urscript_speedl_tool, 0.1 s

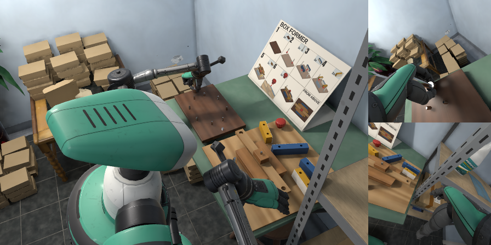R 137 737 409, 0 100 0, 98 0 20, 96, tips 15 -12 123, 21 106 124, 4 106 125, -13 107 122, -28 104 102. L -17 899 1112, 0 100 0, 50 0 -87, 16, tips 17 -32 124, 24 -62 125, 6 -64 125, -10 -40 60, -21 -39 54. Base. Camera 1743, -6 71 70, 100 8 0

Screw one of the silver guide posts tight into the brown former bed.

speedl(in_tool([0.000, 0.000, 0.000, 0.00, 0.00, 0.00]), a=5) # right
rq_move(0) # right
set_thumb([0.000, 0.000, 0.000]) # right
set_index([0.000, 0.000, 0.000]) # right
set_middle([0.000, 0.000, 0.000]) # right
set_ring([0.000, 0.000, 0.000]) # right
set_little([0.000, 0.000, 0.000]) # right
speedl(in_tool([0.000, 0.000, 0.000, -0.01, 0.07, 2.01]), a=5) # left
rq_move(252) # left
set_thumb([0.000, 0.000, 0.000]) # left
set_index([0.000, 0.000, 0.000]) # left
set_middle([0.000, 0.000, 0.000]) # left
set_ring([0.000, 0.000, 0.000]) # left
set_little([0.000, 0.000, 0.000]) # left
set_base([0.000, 0.000, 0.00])
